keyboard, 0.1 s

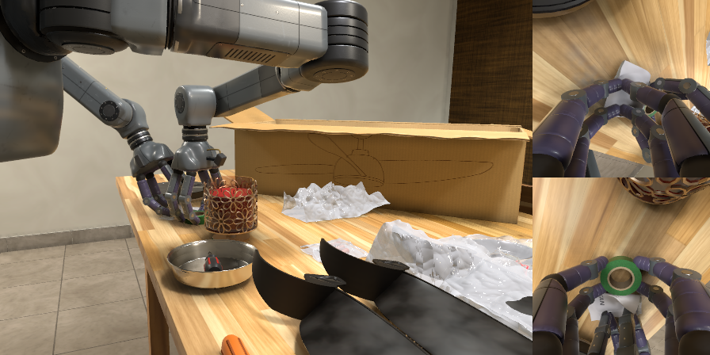R -164 279 1018, 1 100 -1, -61 0 -79, 35, tips 23 -27 175, 22 27 175, -22 31 175, -22 -32 175. L -228 277 1075, 48 86 -18, 84 -51 -20, 0, tips 22 7 176, 22 -6 176, -22 -9 175, -22 5 175. Camera 296, 0 18 98, 100 0 0

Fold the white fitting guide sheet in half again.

R> x16 L> f1 s1 i1
